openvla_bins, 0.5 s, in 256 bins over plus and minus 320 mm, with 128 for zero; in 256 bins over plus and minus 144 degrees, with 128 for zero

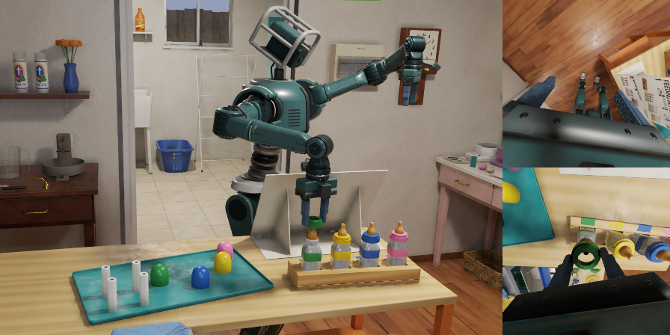R 176 146 1475, -4 97 25, 86 -10 50, 51. L 596 -250 1995, -3 97 25, -48 20 -86, 110. Base. Camera 689, 3 -97 -25

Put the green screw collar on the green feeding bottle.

128 139 131 128 128 128 95 128 128 128 128 128 128 255 128 128 128
